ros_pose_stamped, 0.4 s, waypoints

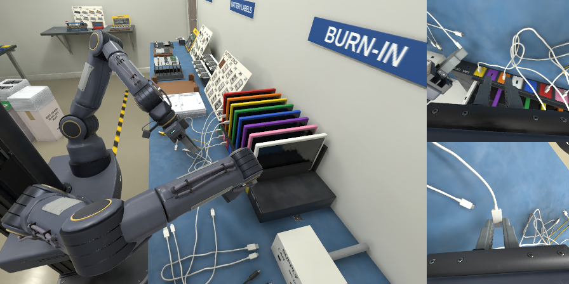R 535 -199 66, -24 40 -89, -46 76 46, 15. L 497 -63 142, 54 -31 -78, 11 95 -30, 22. Base. Camera 432 -585 607, 20 74 -64, 97 -24 1
right_pose: {position: {x: 0.5346, y: -0.1992, z: 0.0660}, orientation: {x: 0.260, y: -0.935, z: -0.231, w: 0.063}}
right_gripper: {position: 0.0154}
left_pose: {position: {x: 0.4968, y: -0.0629, z: 0.1419}, orientation: {x: 0.009, y: 0.944, z: -0.160, w: 0.288}}
left_gripper: {position: 0.0219}
base: {forward: 0.0000, left: 0.0000, turn_left: 0.000}

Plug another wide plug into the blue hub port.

right_pose: {position: {x: 0.5466, y: -0.1909, z: 0.0718}, orientation: {x: 0.160, y: -0.927, z: -0.335, w: 0.055}}
right_gripper: {position: 0.0127}
left_pose: {position: {x: 0.5042, y: -0.0903, z: 0.1356}, orientation: {x: -0.018, y: 0.938, z: -0.191, w: 0.288}}
